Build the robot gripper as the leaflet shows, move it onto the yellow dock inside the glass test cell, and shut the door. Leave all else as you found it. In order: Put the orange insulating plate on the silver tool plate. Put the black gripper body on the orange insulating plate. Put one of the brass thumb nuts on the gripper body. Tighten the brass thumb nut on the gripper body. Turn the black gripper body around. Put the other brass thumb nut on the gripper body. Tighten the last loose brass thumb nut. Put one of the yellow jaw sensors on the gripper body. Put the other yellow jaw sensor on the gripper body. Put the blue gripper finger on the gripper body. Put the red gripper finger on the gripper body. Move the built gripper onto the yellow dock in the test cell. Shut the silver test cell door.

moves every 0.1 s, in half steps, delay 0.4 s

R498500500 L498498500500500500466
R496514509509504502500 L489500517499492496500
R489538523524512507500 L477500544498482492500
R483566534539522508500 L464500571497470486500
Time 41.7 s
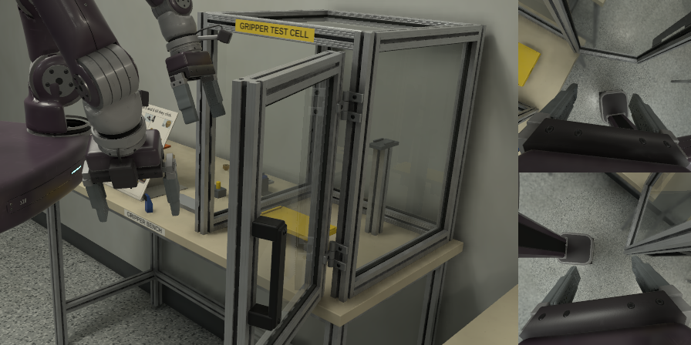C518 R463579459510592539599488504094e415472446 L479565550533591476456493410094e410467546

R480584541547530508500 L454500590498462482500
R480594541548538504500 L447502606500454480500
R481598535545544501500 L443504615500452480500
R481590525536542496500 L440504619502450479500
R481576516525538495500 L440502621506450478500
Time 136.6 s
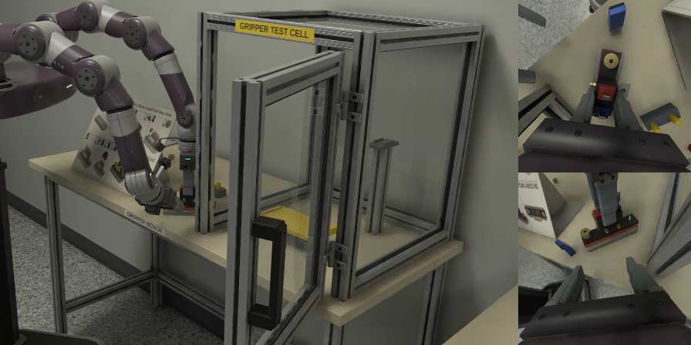C518 R445656652519561577597500476076e407557614 L456654680499600499481501598035e418540697

L490498492502426500500
L490498492502432500500
L493498495500442500500
L493498495500450500500
L493498497500460500500
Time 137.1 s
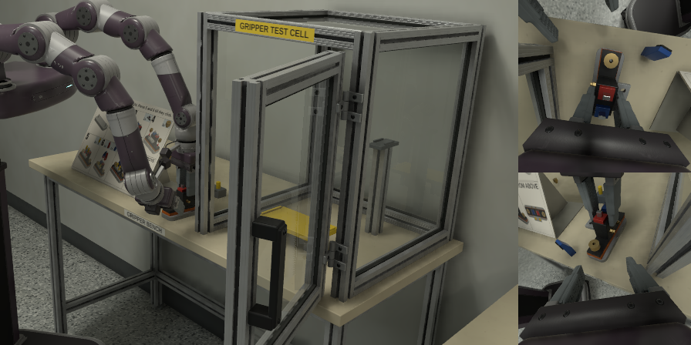C518 R445656652519561577597500476076e407557614 L454654678500600499422500563036e417539695

L494498499500472500500
L496498499500484500500
hold
L498498500
hold
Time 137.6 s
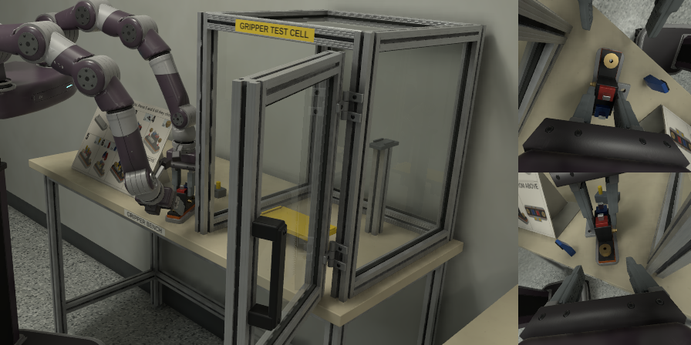C518 R445656652519561577597500476076e407557614 L453654677500600499404500526035e417539694

L498498502500500500514
hold
hold
L498498500
hold
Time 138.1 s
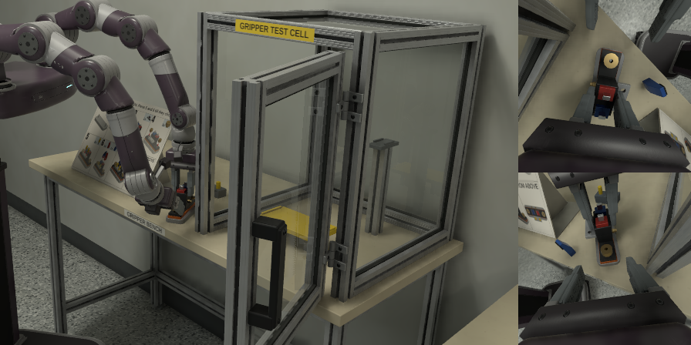C518 R445656652519561577597500476076e407557614 L453654677500600499403500524050e416539694

L498488500
L498478500
L498464500
L497456503
L498452502
L498458502
L498474500
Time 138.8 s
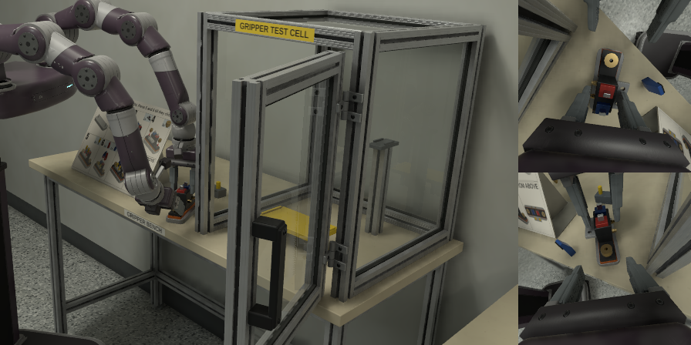C518 R445656652519561577597500476076e407557614 L453650677500600499403500524049e416535694

hold
hold
hold
L512498528500492500490
L526496556500484500500
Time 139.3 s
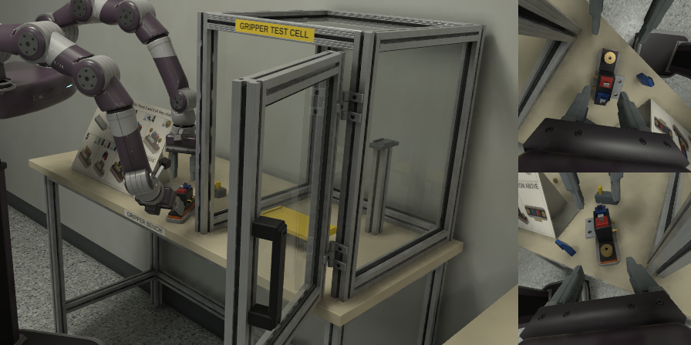C518 R445656652519561577597500476076e407557614 L453642677500600499403500524049e415528695

L538498582500476500500
L541498597502470500500
L542500608502466500500
L539500614500462500500
L534502621500460500500
L527502623502458500500
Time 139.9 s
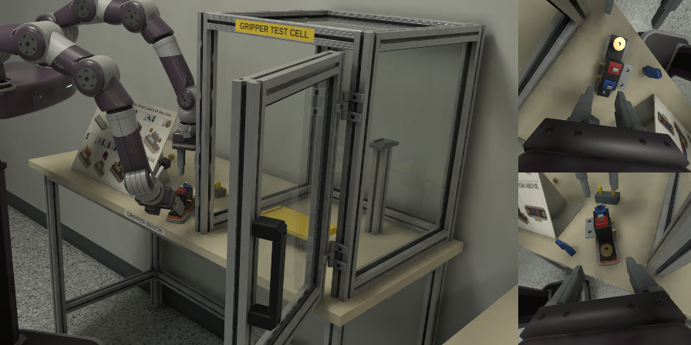C518 R445656652519561577597500476076e407557614 L459642689500600499401500511039e419529704

L519504625502458498500
L510504625502458498500
L502504624502456500500
L498504625502456500500
L490506625502454500500
